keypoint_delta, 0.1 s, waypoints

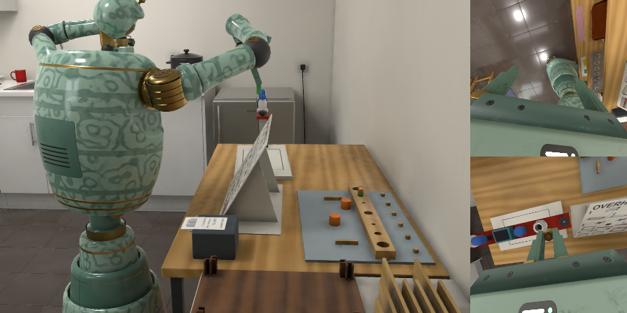R 82 245 1801, 34 94 -2, -4 -1 -100, 16. L -452 241 1941, 0 100 0, 83 0 -56, 110. Base. Camera 609, 0 28 96, 100 2 0

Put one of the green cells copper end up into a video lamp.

R481509527500500487501500519 L500499499499501501499500501 B500500500
